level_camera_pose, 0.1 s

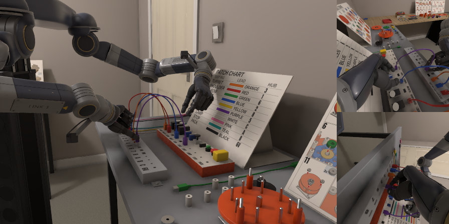R -109 253 779, 73 63 28, -36 0 93, 2, tips 16 34 124, 17 57 126, 7 45 63, -10 43 56, -22 42 51. L 62 190 854, -54 82 -20, -35 0 94, 11, tips 15 -28 124, 15 -66 125, 7 -43 74, -10 -40 66, -22 -39 60. Base. Camera 316, 0 22 98, 100 0 0
R473563445573563528464500593002t500500500i500500500m500500500r500500500l500500500 L516547464446582480465500594011t500500500i500500500m500500500r500500500l500500500 B500500500

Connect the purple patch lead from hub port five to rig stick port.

R473564444572563528464500593000t503522492i503478491m500499501r500499500l501499501 L516548464446582480465500594011t500501500i501501500l500500499
